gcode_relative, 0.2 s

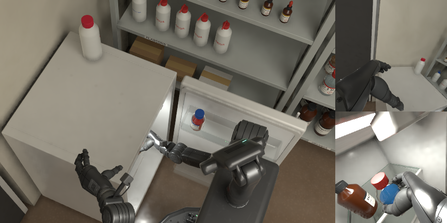R 457 -286 612, 76 46 -45, 51 -86 0, 61, tips 15 8 125, 21 84 125, 4 85 125, -13 84 121, -28 82 110. L 410 31 1170, 17 -76 -62, -98 -7 -19, 96, tips 15 12 123, 21 -106 124, 4 -106 125, -13 -107 122, -28 -104 102. Camera 89 436 2445, 14 -45 -88, -92 -39 5

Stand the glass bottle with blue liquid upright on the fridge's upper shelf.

T1 G91 G1 X39.3 Y-6.9 Z-5.1 A0.0 B-0.4 C-1.9 S46.2
T2 G91 G1 X0.4 Y0.2 Z-0.1
